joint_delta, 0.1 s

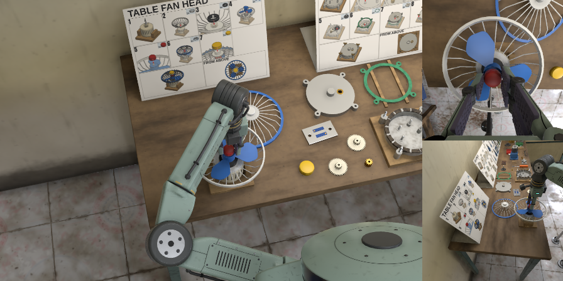R joints -73 104 74 110 -109 -100 139, 649 115 162, 0 0 -100, 0 -100 0, 30. Torso joints 620. Base. Camera -34 299 1488, 47 -9 -88, -22 -97 -2

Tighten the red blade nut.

R501500501499497500496491
